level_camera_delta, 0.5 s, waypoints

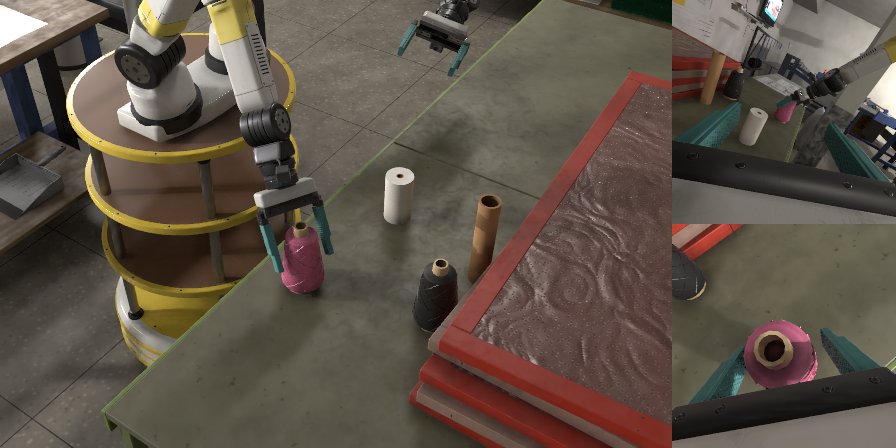R -66 1076 1111, 26 82 -51, -89 0 -46, 94. L 200 922 1585, -38 7 -92, -91 -23 35, 110. Camera 1158, 0 67 75, 100 0 0

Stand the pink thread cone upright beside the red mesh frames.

R500499500500499500465 L500500499500500500500
